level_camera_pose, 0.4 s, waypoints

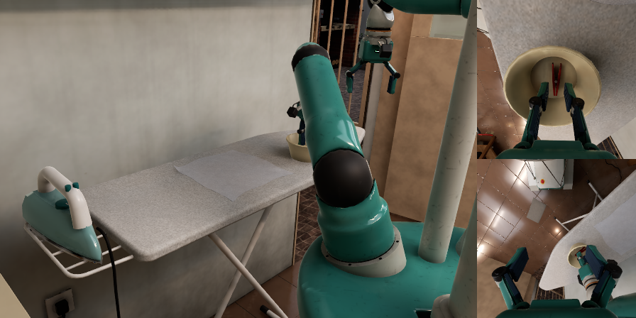R 349 247 1086, 0 100 0, -100 0 2, 96. L 231 460 1283, 0 100 0, -69 0 72, 28. Camera 1386, 1 38 93, 100 -2 0
R587562521500600500400500502096 L558615571500600500431500572028

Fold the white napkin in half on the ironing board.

L545605565
